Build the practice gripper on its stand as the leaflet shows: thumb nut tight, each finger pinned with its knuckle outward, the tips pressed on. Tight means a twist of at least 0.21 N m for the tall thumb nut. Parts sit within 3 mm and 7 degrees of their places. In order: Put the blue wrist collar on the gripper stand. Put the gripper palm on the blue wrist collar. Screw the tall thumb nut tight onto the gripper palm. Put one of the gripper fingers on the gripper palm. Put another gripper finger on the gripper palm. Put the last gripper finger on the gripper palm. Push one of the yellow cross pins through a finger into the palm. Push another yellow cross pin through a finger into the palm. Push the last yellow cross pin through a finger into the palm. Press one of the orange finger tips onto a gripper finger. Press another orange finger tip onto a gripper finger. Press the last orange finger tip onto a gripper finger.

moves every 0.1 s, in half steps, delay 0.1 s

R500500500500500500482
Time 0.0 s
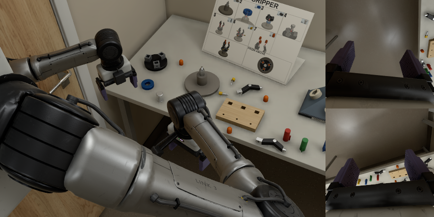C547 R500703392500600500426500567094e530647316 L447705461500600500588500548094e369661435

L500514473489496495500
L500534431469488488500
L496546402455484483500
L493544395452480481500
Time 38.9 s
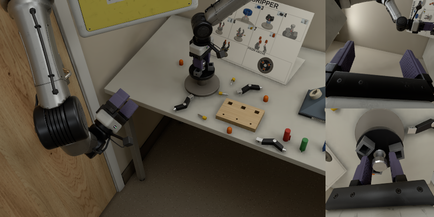C547 R518744532500600500455500411037e579643535 L457700447569463562510590542094e432646378

R500500500500458500500
hold
hold
hold
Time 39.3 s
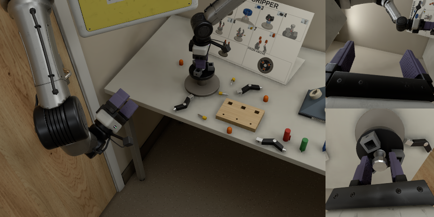C547 R518744532500600500472500404037e578643537 L457700447569463562510590542094e432646378

R500500500500500500480
hold
hold
hold
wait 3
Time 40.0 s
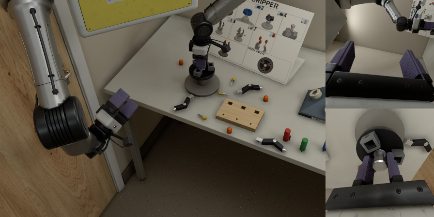C547 R518744532500600500472500404028e578643537 L457700447569463562510590542094e432646378

hold
R500500500500526500500
R500500500500568500500
R500500500500598500500
R500500500500608500500
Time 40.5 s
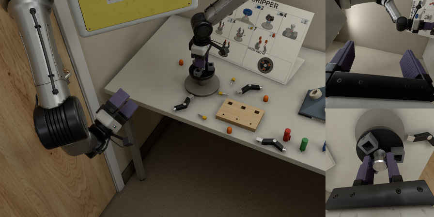C547 R518744532500600500442500418028e580644533 L457700447569463562510590542094e432646378

R500500500500608500500
R500500500500608500500
R500500500499608502500
R500500500499608502500
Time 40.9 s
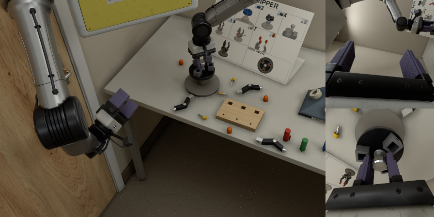C547 R518744532500600500401500486028e582648525 L457700447569463562510590542094e432646378

R500500500500610500500
R500500500500610500500
R500500500500608500500
R500500500500608500500
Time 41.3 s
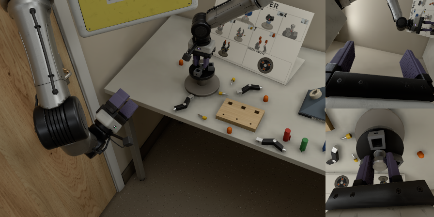C547 R518744532500600500422500562028e584652517 L457700447569463562510590542094e432646378

R500500500500608500500
R500500500500608500500
R500500500500608500500
R500500500500608500500
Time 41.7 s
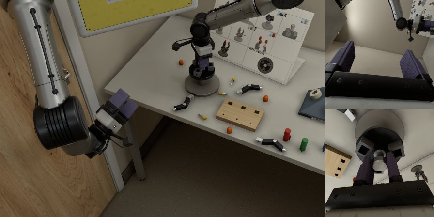C547 R518744532500600500491500600028e583656507 L457700447569463562510590542094e432646378

R500500500500608500500
R500500500500610500500
R500500500500608500500
R500500500500608500500
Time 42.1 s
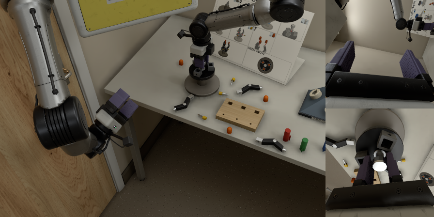C547 R518744532500600500567500575028e581661495 L457700447569463562510590542094e432646378

R500500500500608500500
R500500500500608500500
R500500500500608500500
R500500500500608500500
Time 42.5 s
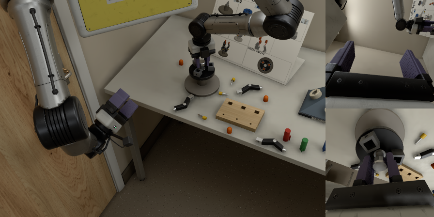C547 R518744532500600500600500503028e573667481 L457700447569463562510590542094e432646378

R500500500500608500500
R500500500500608500500
R500500500500608500500
R500500500500608500500
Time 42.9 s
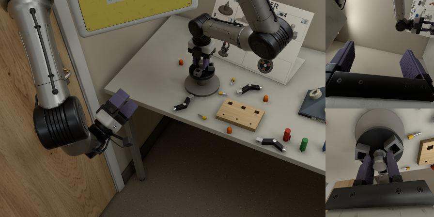C547 R518744532500600500571500430028e559673466 L457700447569463562510590542094e432646378

R500500500500608500500
R500500500500608500500e406516456
R500500500500608500500
R500500500500608500500
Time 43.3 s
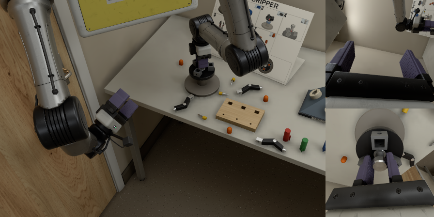C547 R518744532500600500498500400028e538676456 L457700447569463562510590542094e432646378

R500500500500608500500e398504482
R500500500500608500500
R500500500500584500500
R500500500500540500500
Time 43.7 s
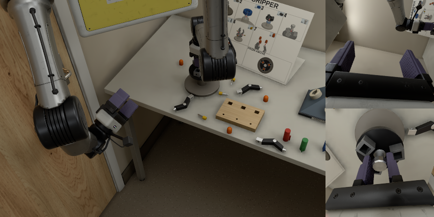C547 R518744532500600500433500426028e521677453 L457700447569463562510590542094e432646378

hold
hold
hold
R500500500500500500510
R500500500500500500509
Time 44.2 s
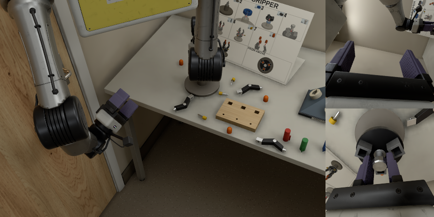C547 R518744532500600500420500439028e515676453 L457700447569463562510590542094e432646378

hold
hold
R499500502500474500500
R499500502500432500500e572502502
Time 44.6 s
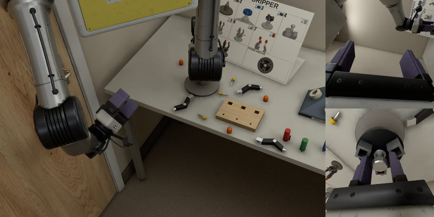C547 R518745532500600500425500434037e517677453 L457700447569463562510590542094e432646378

R503500500500402500500
R503500500500392500500
R500500500499390502500e609494526
R500500500499392502500
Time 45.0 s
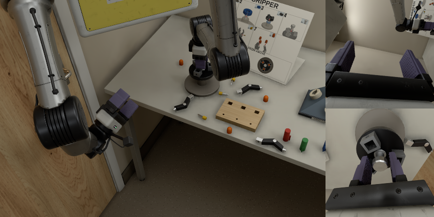C547 R518745532500600500492500400037e539676456 L457700447569463562510590542094e432646378

R503500500499392502500
R498500499500392503500e597480549
R500500500502392501500
R502498501500392500500
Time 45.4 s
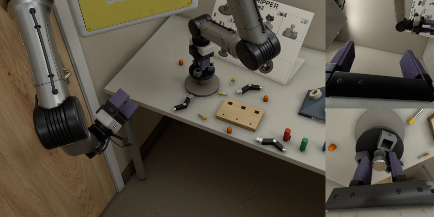C547 R518745532500600500567500426037e560672466 L457700447569463562510590542094e432646378

R499498502499392502500
R499500502499392502500
R500500500500392500500
R500500500500392500500
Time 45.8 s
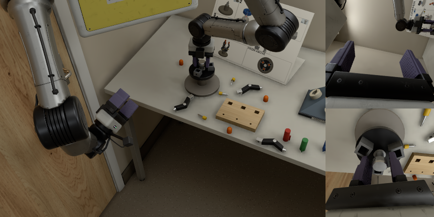C547 R518745532500600500599500487037e571668477 L457700447569463562510590542094e432646378

R500500500499392502500
R500500500499392502500
R500500500500392500500
R499500502500392500500
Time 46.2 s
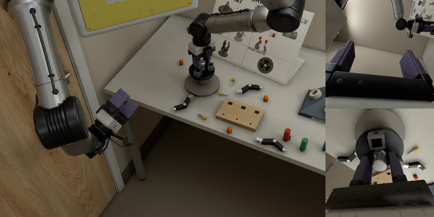C547 R518745532500600500570500571037e581661495 L457700447569463562510590542094e432646378

R500498500500392500500
R500498500500392500500
R500500500500392500500
R499500502499392502500
